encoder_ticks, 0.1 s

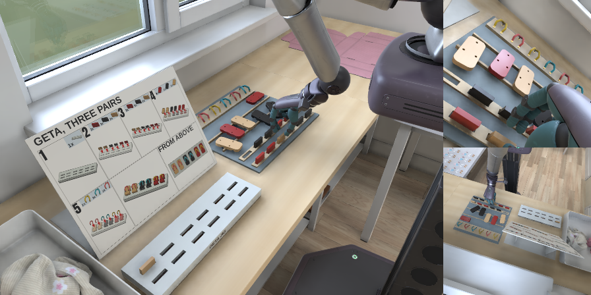R joints -14 82 -20 126 -5 -66 28, 386 -47 53, 5 0 -100, 99 -10 5, 19, tips 15 30 125, 24 64 126, 7 64 126, -10 40 66, -22 39 59. Torso joints 864. Base. Camera 58 839 703, 41 -67 -61, -85 -52 0
1887,2983,1821,3477,1991,1303,2364,19,15,30,125,24,64,126,7,64,126,-10,40,66,-22,39,59,864,0,0,2048

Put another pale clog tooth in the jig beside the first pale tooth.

1887,3010,1830,3453,2004,1306,2359,19,15,29,125,24,65,126,7,64,126,-10,40,66,-21,39,58,864,0,0,2048
